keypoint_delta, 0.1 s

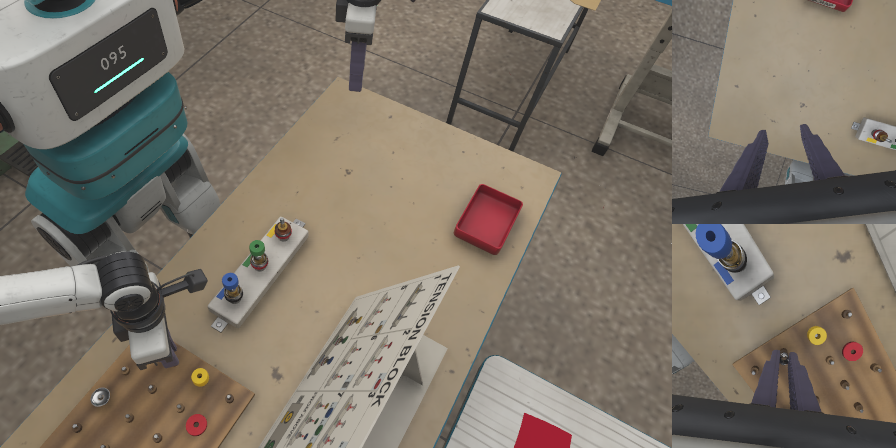R -251 873 324, 0 100 0, 31 0 -95, 13. L 64 696 828, 0 100 0, -11 0 -99, 50. Base. Camera 915, 3 83 56, 100 -3 0

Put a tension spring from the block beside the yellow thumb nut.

R501501500501500496499500504 L500500500 B500500500
